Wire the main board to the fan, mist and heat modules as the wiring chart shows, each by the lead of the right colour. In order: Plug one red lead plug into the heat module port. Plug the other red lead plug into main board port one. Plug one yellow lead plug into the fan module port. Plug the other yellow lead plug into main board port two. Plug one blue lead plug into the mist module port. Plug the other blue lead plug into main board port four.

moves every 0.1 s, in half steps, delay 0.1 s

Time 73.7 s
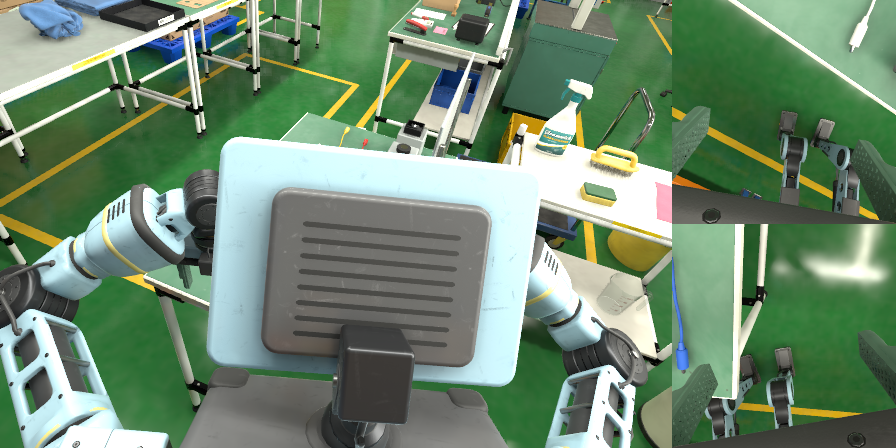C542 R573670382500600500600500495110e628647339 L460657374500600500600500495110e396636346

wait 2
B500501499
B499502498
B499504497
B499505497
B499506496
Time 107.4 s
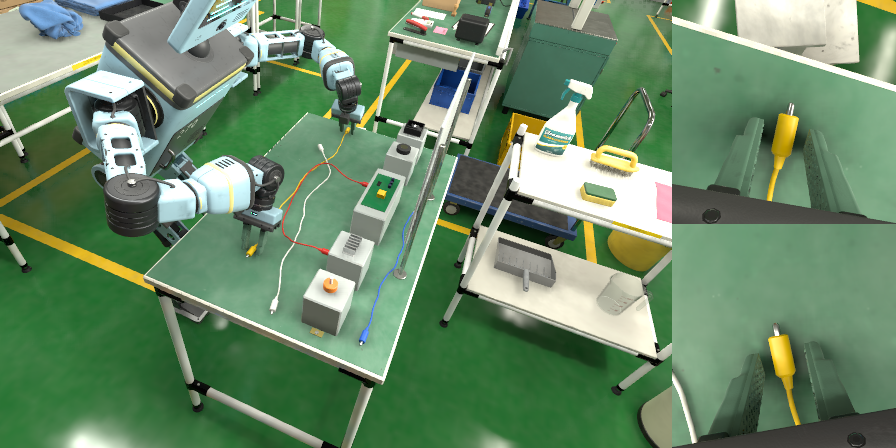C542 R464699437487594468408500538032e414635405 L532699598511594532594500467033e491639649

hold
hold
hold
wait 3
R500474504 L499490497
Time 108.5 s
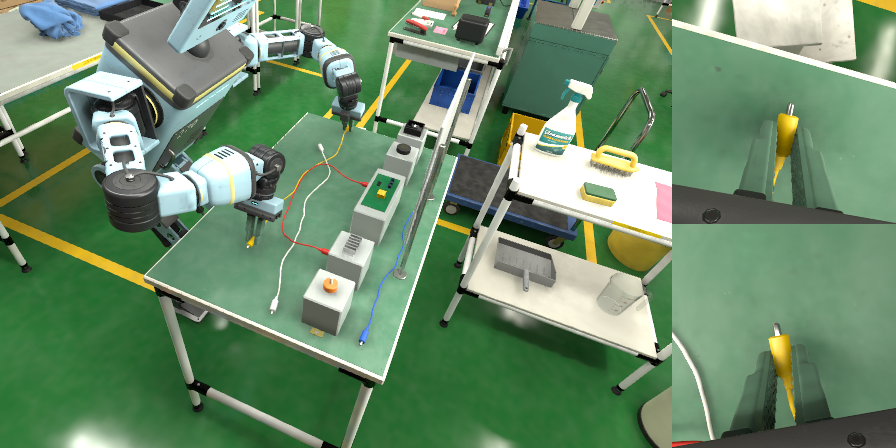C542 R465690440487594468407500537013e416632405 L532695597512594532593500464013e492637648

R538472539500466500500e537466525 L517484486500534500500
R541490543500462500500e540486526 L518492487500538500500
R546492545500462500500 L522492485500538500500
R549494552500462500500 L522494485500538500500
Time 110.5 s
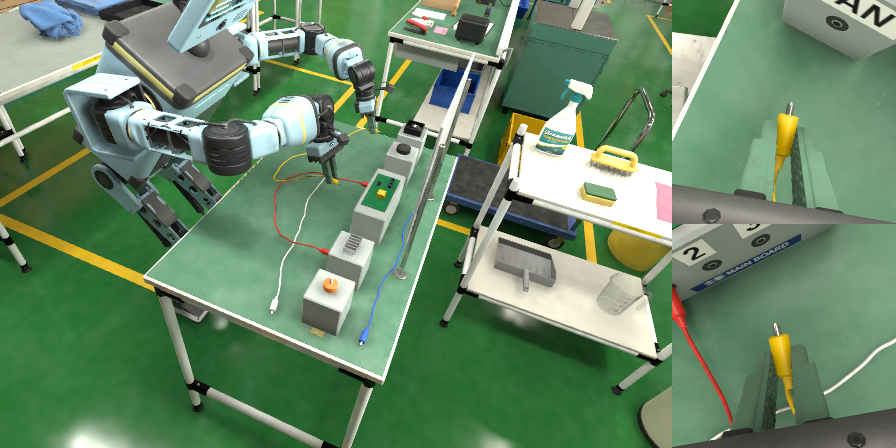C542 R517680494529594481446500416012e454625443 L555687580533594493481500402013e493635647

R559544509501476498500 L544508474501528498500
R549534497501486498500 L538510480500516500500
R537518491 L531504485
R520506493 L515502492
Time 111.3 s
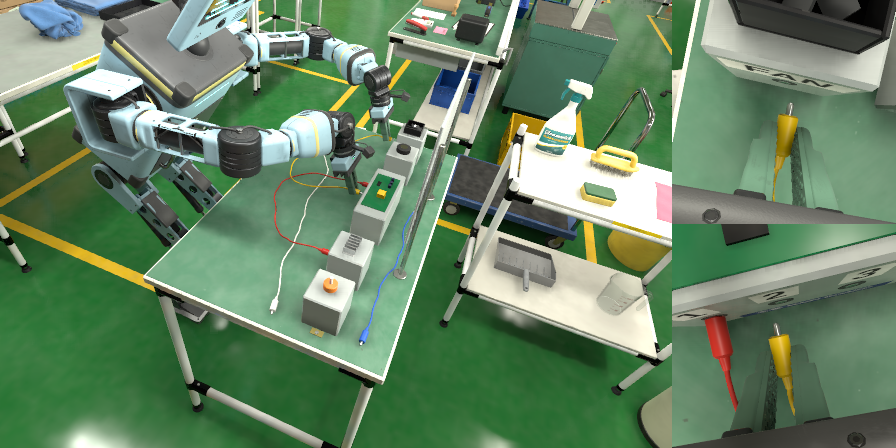C542 R533690495532594487462500408012e458632451 L566689573532594487461500408013e498635638

R502498496 L505500503
R503496495 L508500507
R505496491 L509500505
R505496491 L510500503
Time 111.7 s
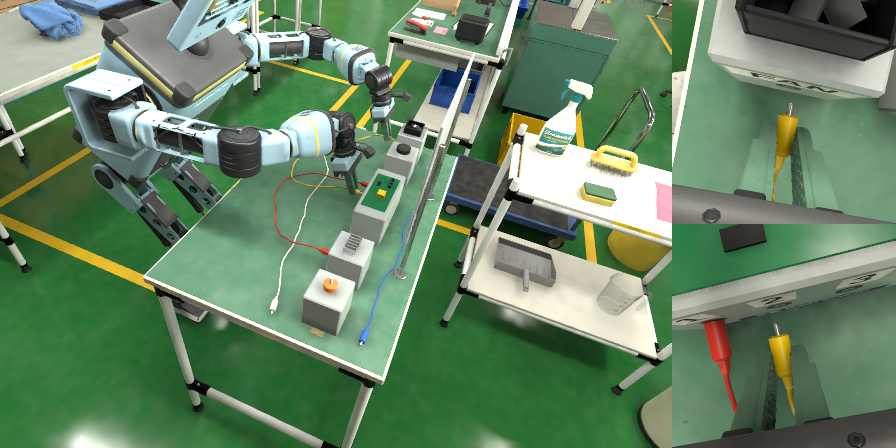C542 R533689495532594487461500408012e458631451 L567689574531594487461500408013e498635638

R505498491 L510500503
R507498492 L510500503
R507500495 L511500501
R508500498 L511500497
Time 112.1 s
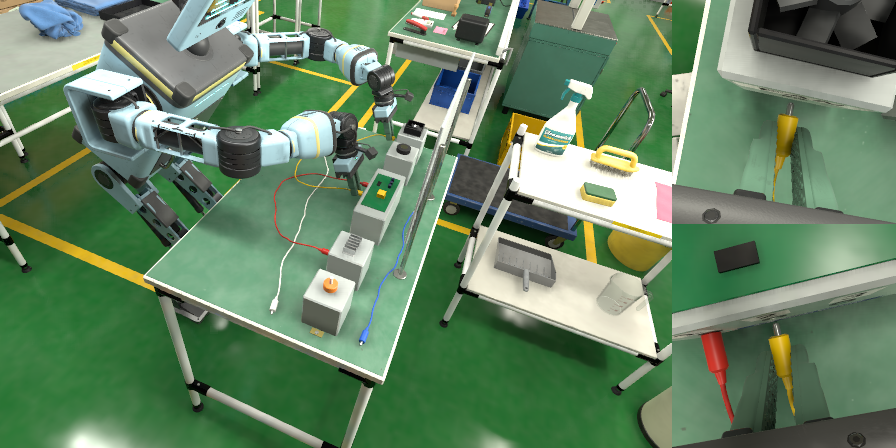C542 R535688493532594487461500408012e458631451 L570689575531594487461500408013e499636638

R509500496 L509500496
R509498496 L509498496
R512496495498500499500 L513500498
R515496494 L515500497
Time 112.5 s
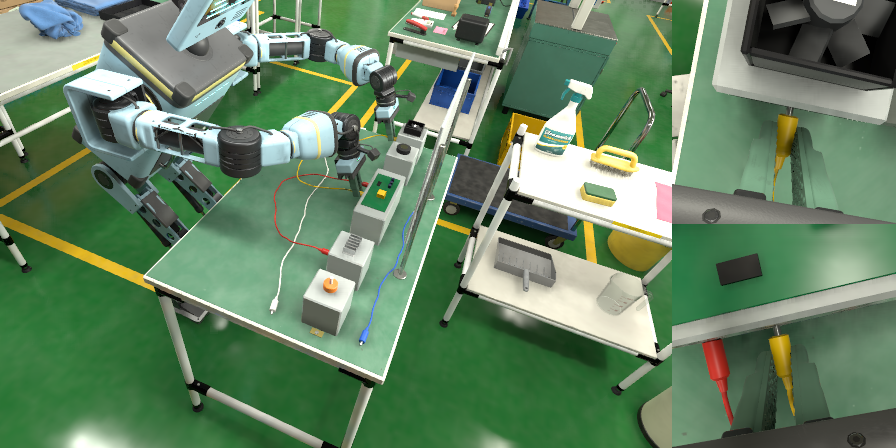C542 R536689492531594487461500408012e458632452 L571689574531594487460500408013e499636636

R515498494 L516500495
R517498493 L519502494
R519498490 L522502494
R519498490 L519500494
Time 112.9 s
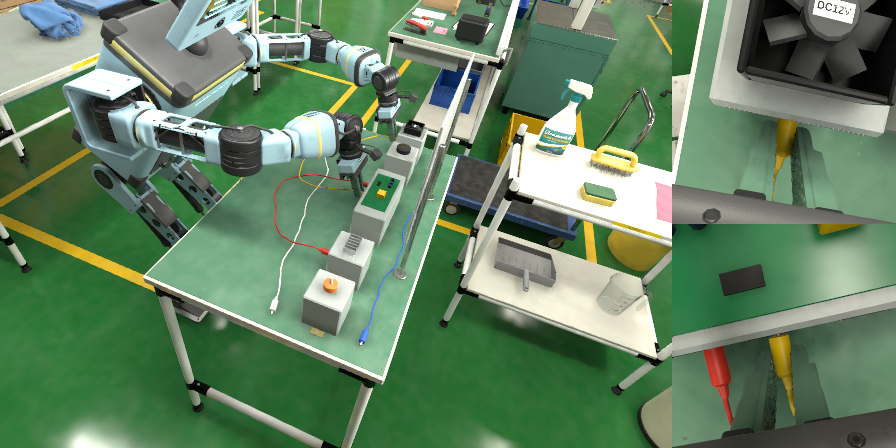C542 R537689492530594487461499408012e459632453 L572689573530594487460500408013e500636634

hold
R515498492
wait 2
R506498497 L507500499
R498500499 L500500504
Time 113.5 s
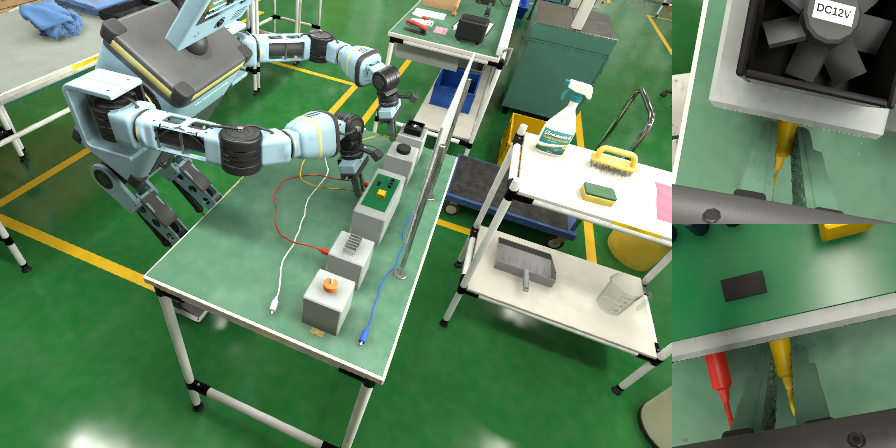C542 R538689491530594487462499408012e459632453 L572689573530595487460500408013e501636634

R496500498 L497500505
hold
L498500504
hold
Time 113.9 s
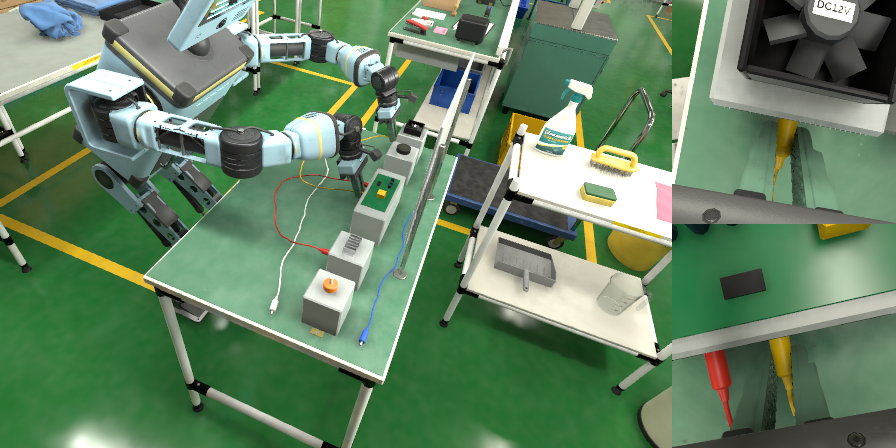C542 R538689491532594487462500408012e459632452 L572689573532594486460500408013e500636635

R498498499500502500520 L498500504502500501520
L500500504
R500500500 L503500504
hold
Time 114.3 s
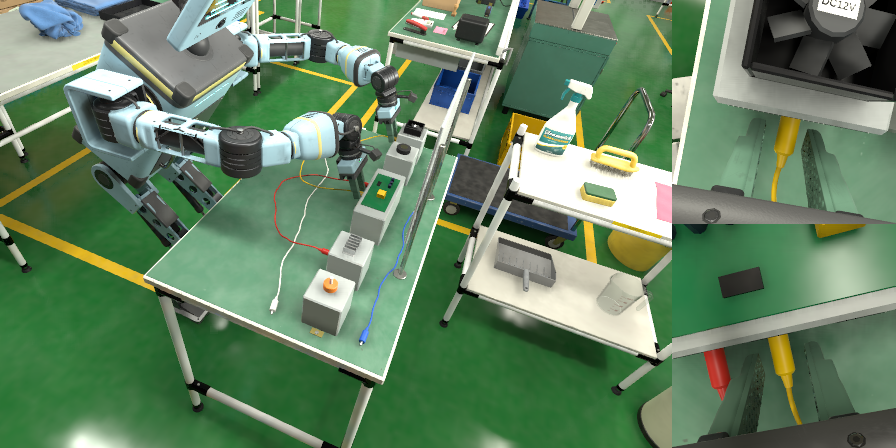C542 R537689491532594487461500408032e458632452 L572689574531594487460500408033e500636635

hold
hold
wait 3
R489478503 L486480504
R475458505500502500504 L471460507500498500504
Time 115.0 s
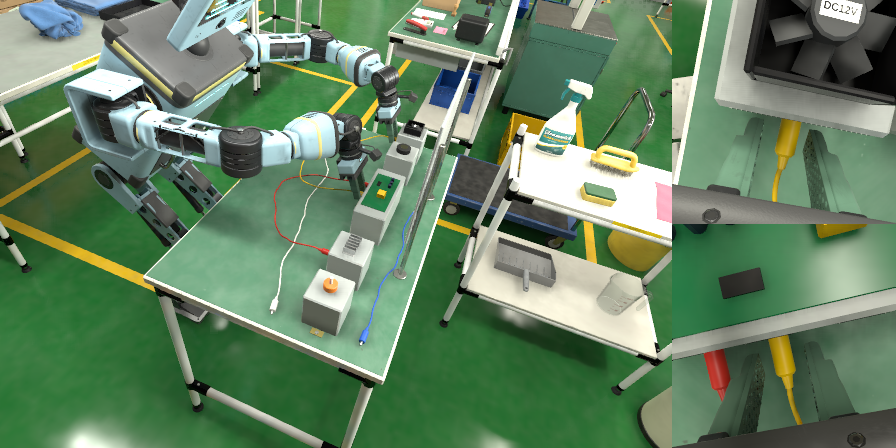C542 R537689491532594487461500408032e458632452 L572689574531594487460500408033e500636636

R462446495502508501500e486462472 L463448509499490502500
R455450482505516503507 L464452508497482505507
R454460464507524504500 L472462501495474509500e497480505
R456474451509530505506 L477474497496468511506e503482495
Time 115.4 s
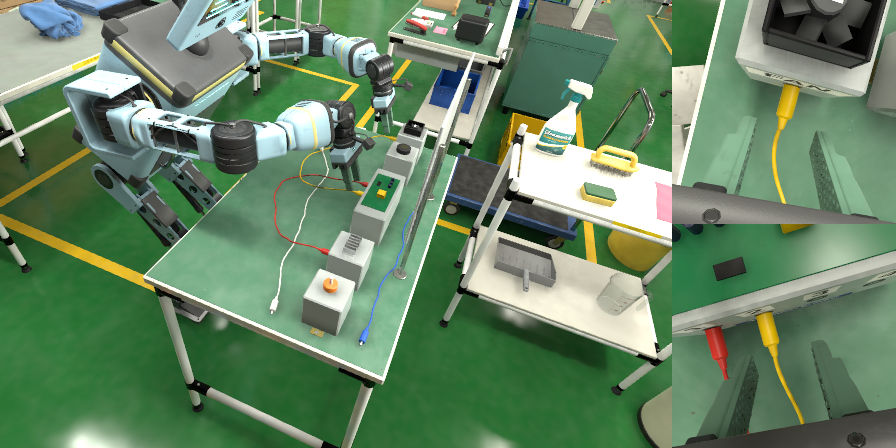C542 R530679490531594486456501410044e456626446 L566679575531594488467499406044e498633639

R458478443511534506500 L479478493496466511500e506486489
R459476441511534506506 L481476492497466510506e502484492
R459482441511532506500 L481478489495466509500e508488486
R458484439511532506507 L482480488494464511507e504488489
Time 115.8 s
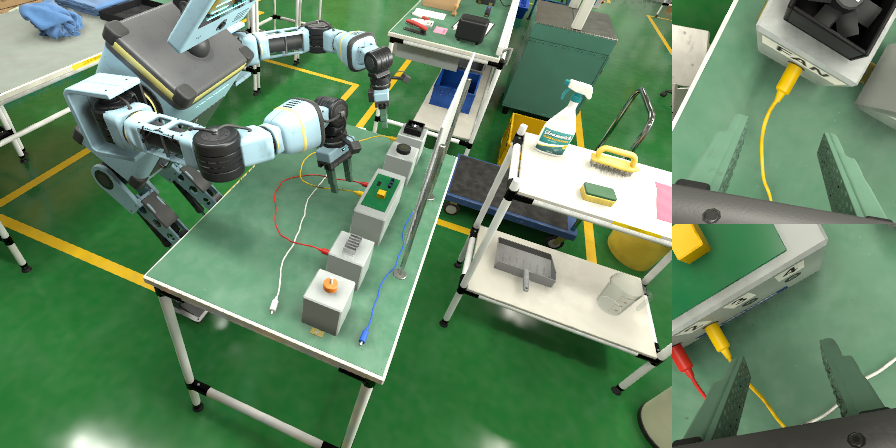C542 R521673479524596487436506424055e449623435 L561674574526596492491494401056e498629638

R458486439511534506500 L479484489496464511500e508492486
R462480441509534505506 L479476489496466511506
R460488440510532507500e462500457 L477484492496466511500
R464476441511532504507e460488460 L481476489495466509507
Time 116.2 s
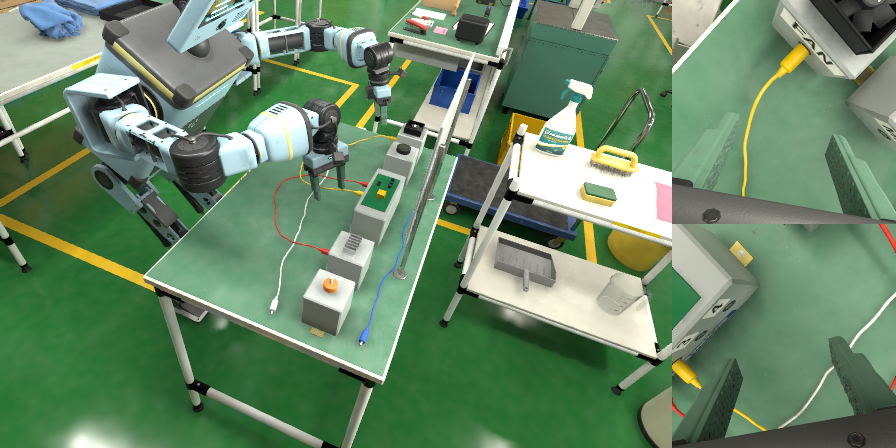C542 R512670466518598489418508443068e441624425 L556670572520598495519492402069e499627635

R463484443511534504500e459494462 L479486489497466510500e503490495
R464488441511534506506 L479490489496466511506e506504489
R464486440509532505500 L481490489496464511500e507504490
R463486439509532505507 L481490489496464511507e504498493
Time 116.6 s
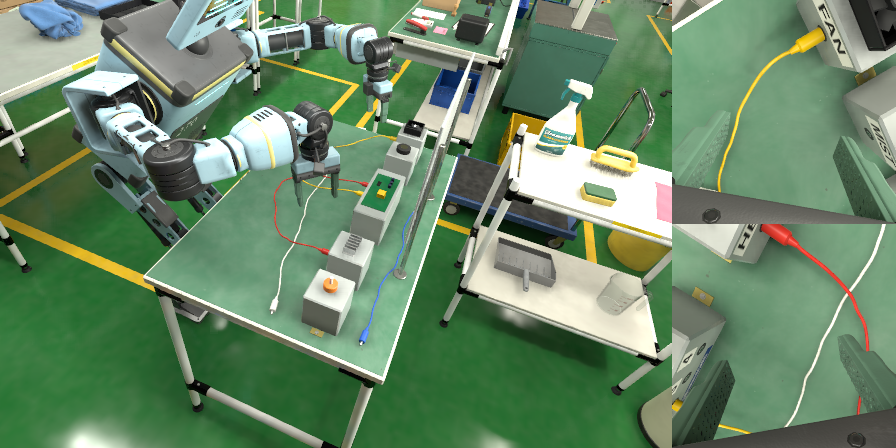C542 R504666453512599493407509466081e432622417 L552666570514599496544490411082e500625633

R465488435511534506500 L479490489494466511500e503494495
R469494435511532506506 L482492488495466509506
R467498434511532506500 L482494488497466510500
R465496435509534505506 L480492487496466511506
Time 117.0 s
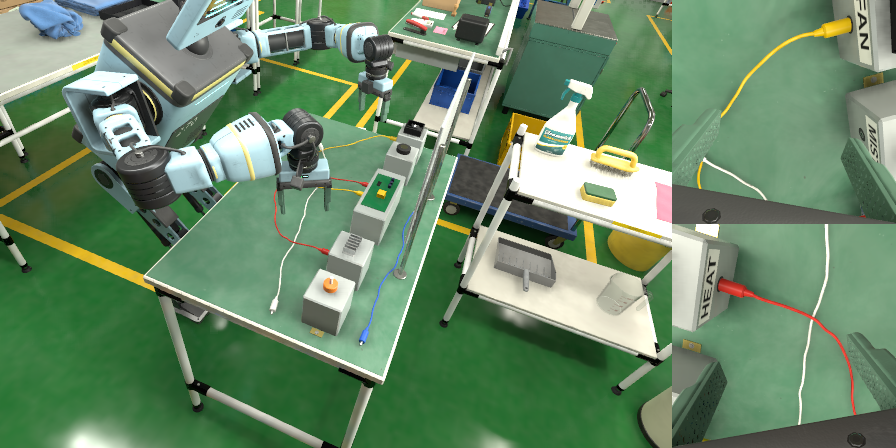C542 R496663439508600499401508490094e422622410 L548664567507600495567492426095e501624632

R464490437509534505500 L478490486494464511500
R467488439510532503506 L479492489494464511506
R472490439510532503500 L479494489496466511500
R476496444509530505503e467496489 L481494489497470510503
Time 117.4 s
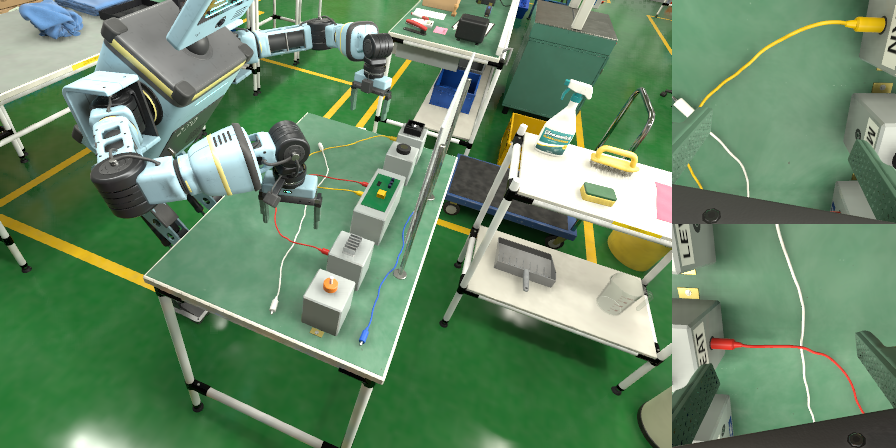C542 R489662425505600504401504515106e413624405 L543662564501600493584496447107e501624631

R482496454507524504500 L485494490496476507500e498494499
R486494467505516503500 L489494494497482505500e500492500
R492494482504508502500e494494499 L495494497499490502500e499494502
Re498502499
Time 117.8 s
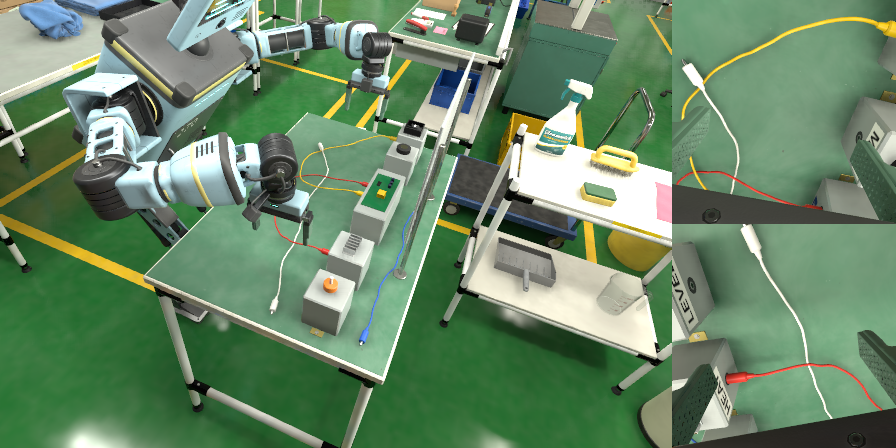C542 R484660415504599509406500533109e408623403 L540660562496599491593500464110e501623631

R500502500 L500502500
hold
B501500500
B508500499
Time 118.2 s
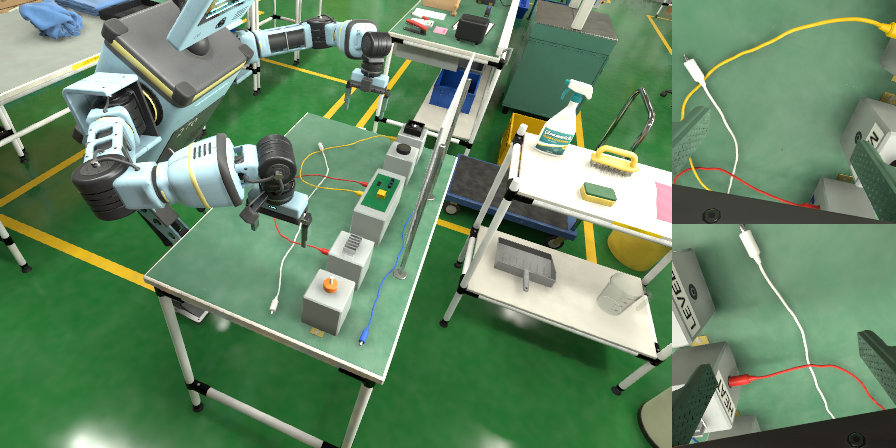C542 R484660415503599510406500534109e407623403 L540660562497599490594500465110e501623631

B521500498
B536500496
B548501495
B556501494
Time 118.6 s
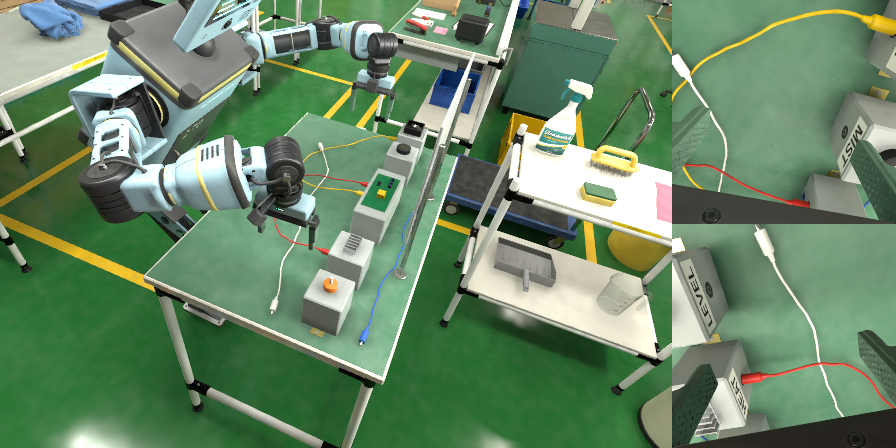C542 R493660410504599510406500535109e419623398 L549660557497599490593499464110e515623625

B559501494
B557501494
B550501494
B540501495
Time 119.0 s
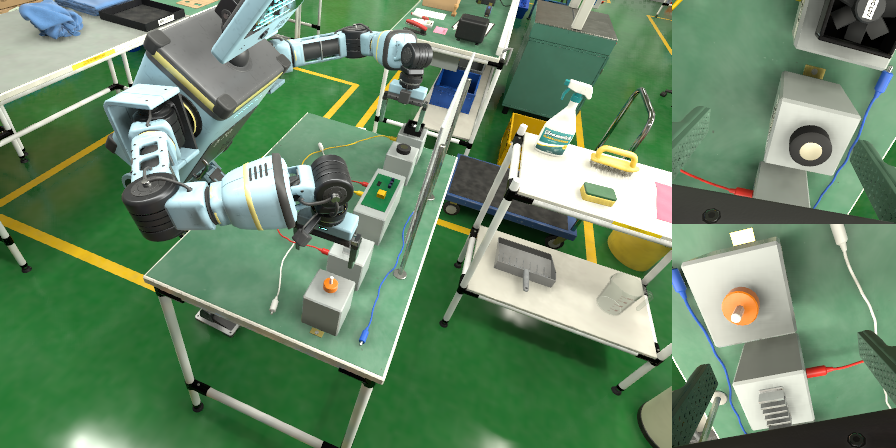C542 R514661399503599510407500537109e439623389 L574661545496599491593500462110e539623614

B527500497
B511500499
hold
hold
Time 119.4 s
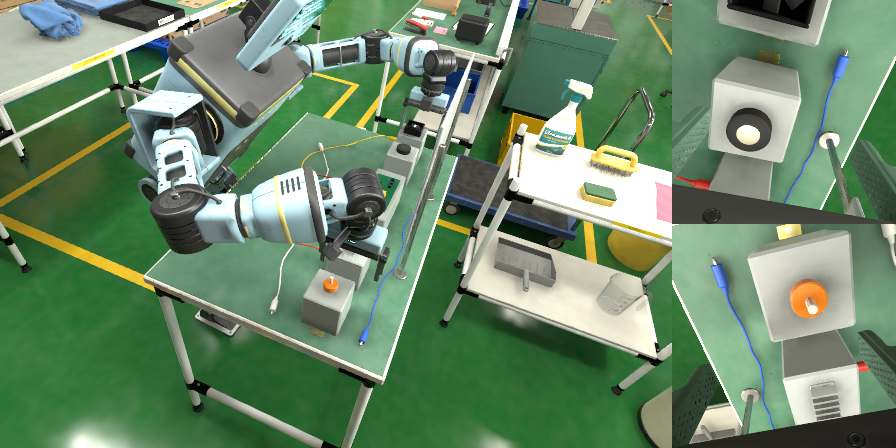C542 R523661395503599510407499537109e445623386 L583661540496599491592500462110e546623611

hold
hold
hold
hold
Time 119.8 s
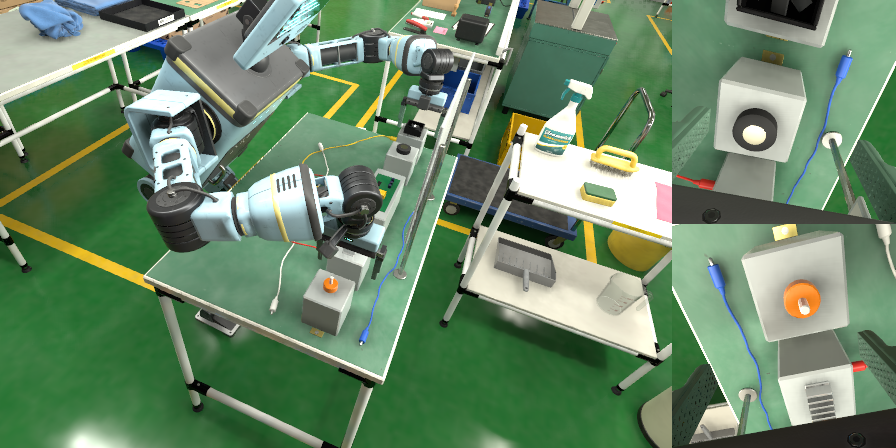C542 R522660396504599510407500537109e444623386 L582660541496599491592500462110e546623611

hold
R501500482492500502496 L514498512497500501496
R501500460483500507487 L531498523494500503490
R506500447476500510500 L549500531490500506500
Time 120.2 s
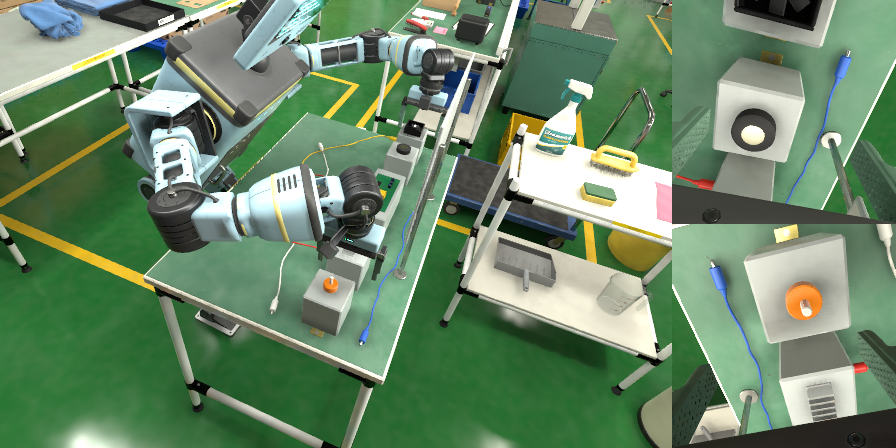C542 R522660393502600506407500537100e446623387 L584660543496599489592500462100e546623612

R517500439474500511490 L562504529488502505491
R543504442480500507500 L576508514492500502500
R567510448489500503493 L583512493497500501495
R574530460 L580530475
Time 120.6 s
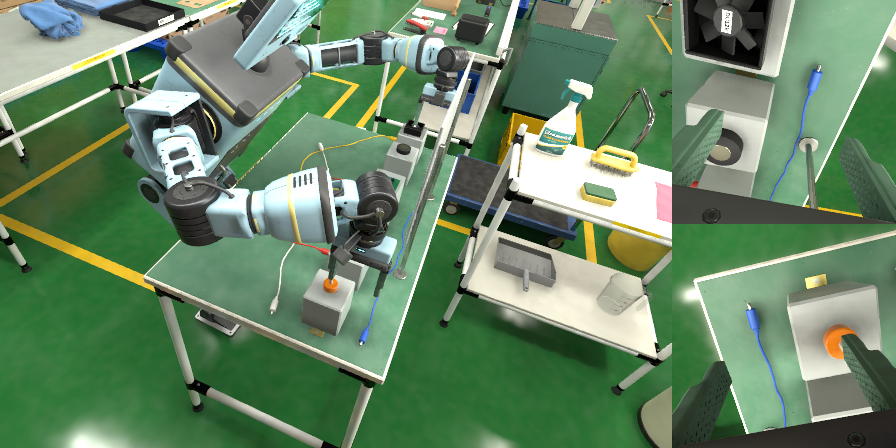C542 R528661381496600491407500537080e457621391 L598661547492598482592500461086e548625605

R567550473 L566552463
R542566489e541522520 L536572467e510524453
R521576500e513526505 L509580475e502530488
R509572505 L498574483e500532500
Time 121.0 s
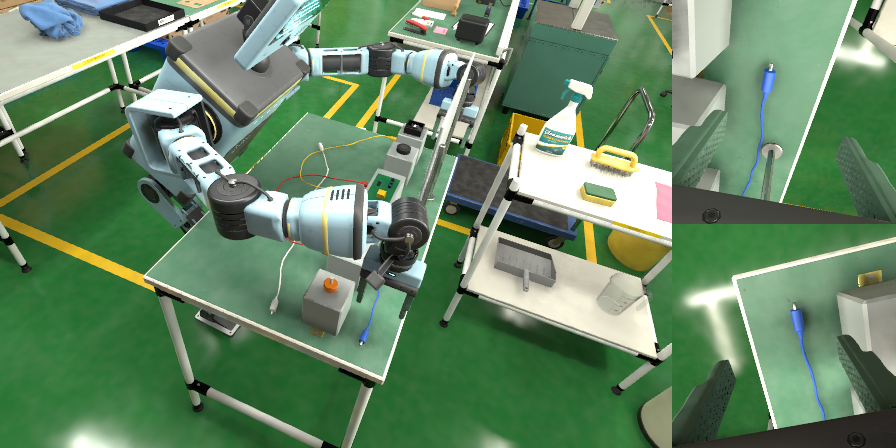C542 R539670376495599490407499537079e466624397 L609671541492598483592501461086e551628594

R506562506501500498500 L498558483e498526499
R504548502 L498544487
R499534497 L497534494
R498516499 L498518499
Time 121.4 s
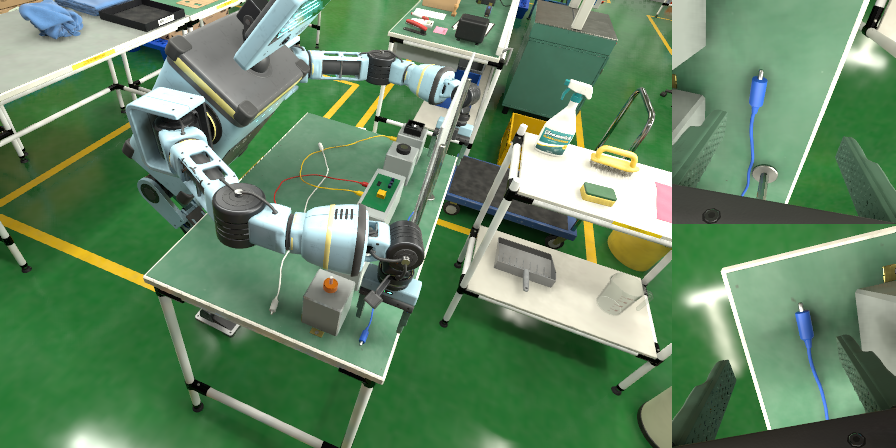C542 R541683377496599490407500538079e467630396 L609684538492598483592500461086e551634593

hold
R500500500 L500500500
hold
R498504499500500500503 L499502497
R497522501 L496518495498500499500
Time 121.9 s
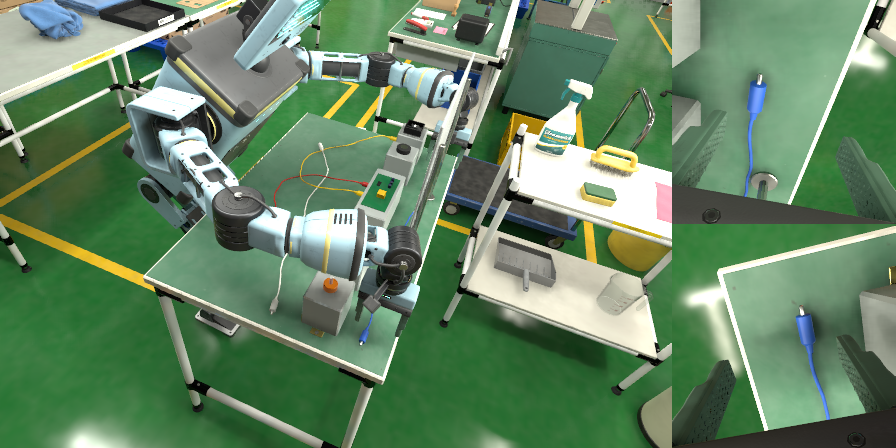C542 R540685376496599490407500537079e467631396 L609687538492598483592500461086e551635594

R496542500500500500493 L492536493498500499503
R496552500 L492542493
R496550498 L493540492499500502494
R498542499 L495536493
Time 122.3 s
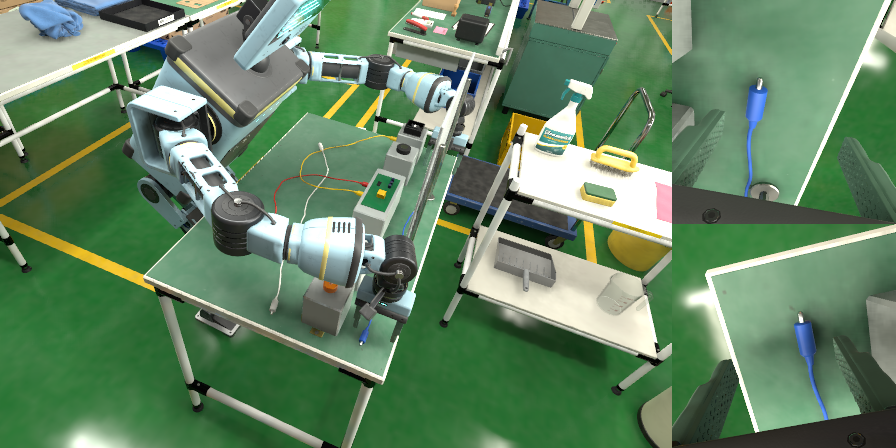C542 R540693376496599490407500537075e466635395 L607693536493598482592500461089e551638594

R501530498 L497528494
R502514501 L499514497
R500504500500500500503 L500504500
R500500500
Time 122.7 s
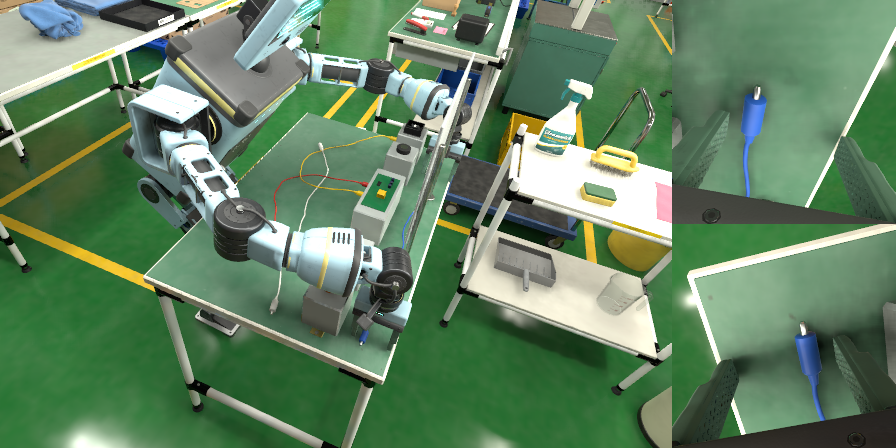C542 R540700376496599490407500537075e466638396 L607698535492598482592500461083e551641594

R500500500500500500497 L500500500500500500460
L500500500500500500460
L500500500500500500460
hold
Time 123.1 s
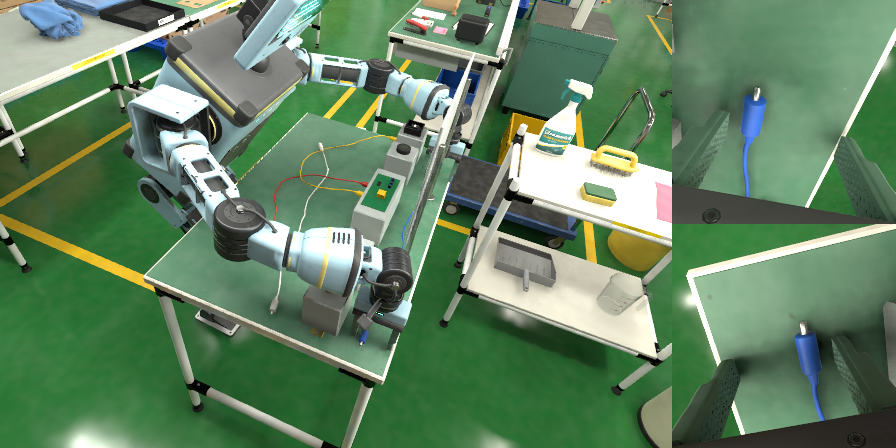C542 R540700376496599490407500537073e466638396 L607699535492598482592500461083e551641594

hold
L500500500500500500460
L500500500500500500460
L500500500500500500472
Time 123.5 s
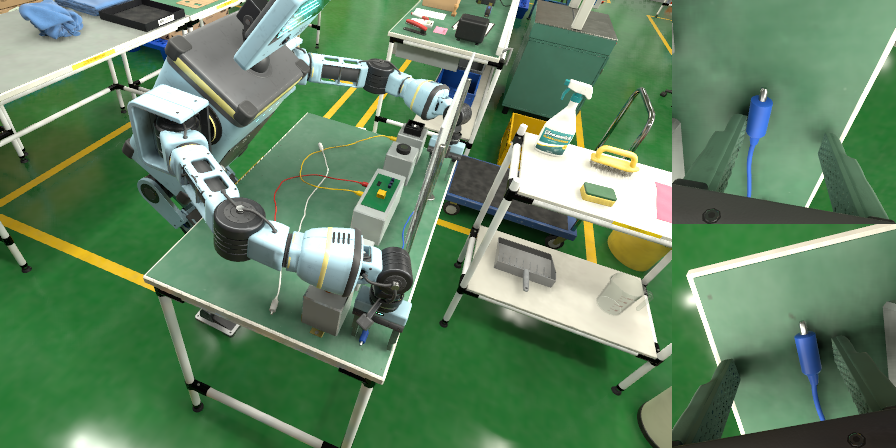C542 R540700376496599490407500537073e466638396 L607699535492598482592500461050e551641594

hold
hold
L500502500
L500504500
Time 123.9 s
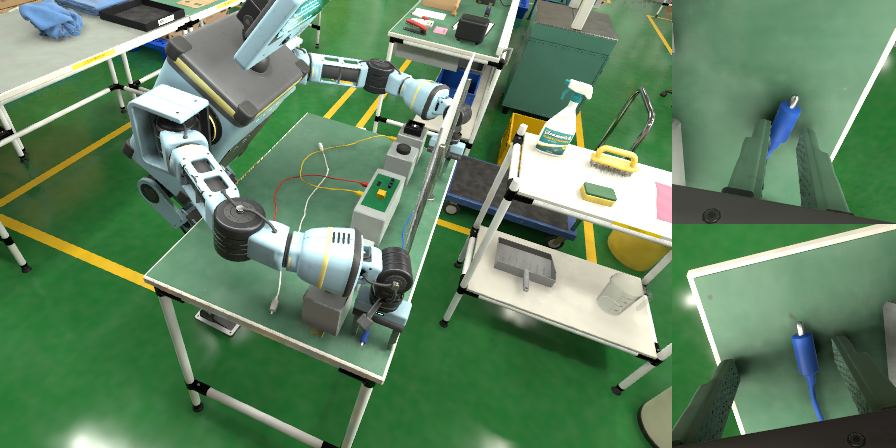C542 R540700376496599490407500537073e466638396 L607699535492598482592500461022e551641594

R500500500500500500460 L500508500500500500478
R500500500500500500460
R500500500500500500460
R500502500500500500460
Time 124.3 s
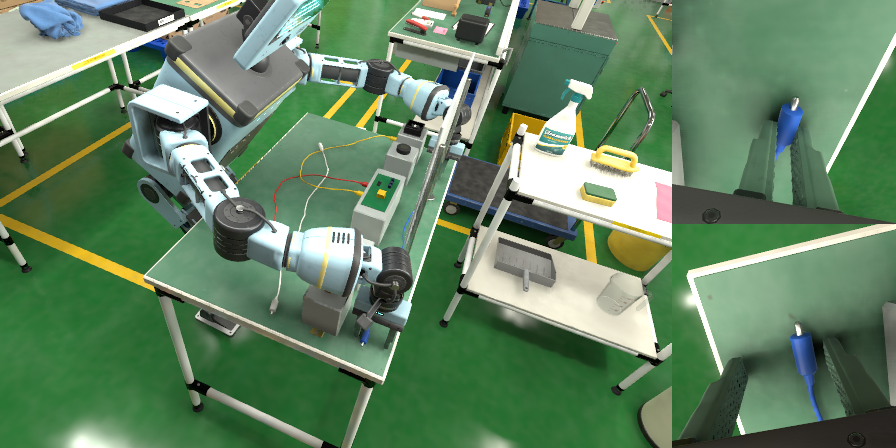C542 R539700376496599490407500537045e466638396 L607699535492598482592500461013e551642594

R500502500500500500462
hold
hold
hold
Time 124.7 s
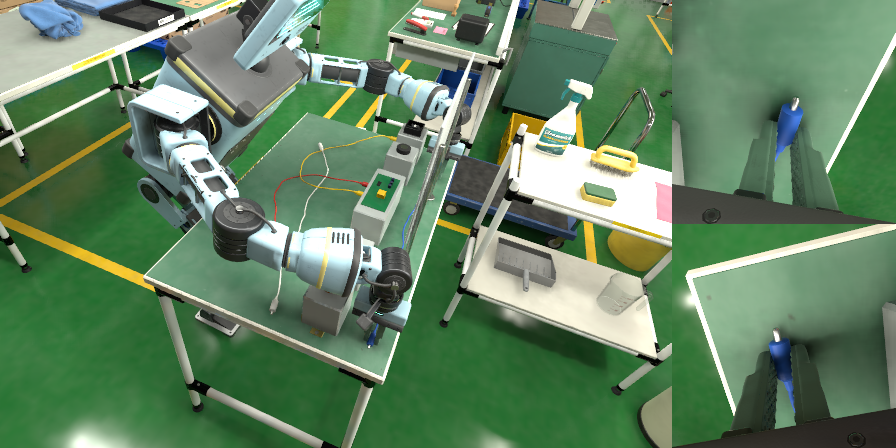C542 R539700376496599490407500537012e466638396 L607699535492598481592500461013e551642594

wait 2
R503474506 L502480505
R507446513 L502452508
R503418515e500458500 L503418511e499456511
R498402517e498448499 L500400513
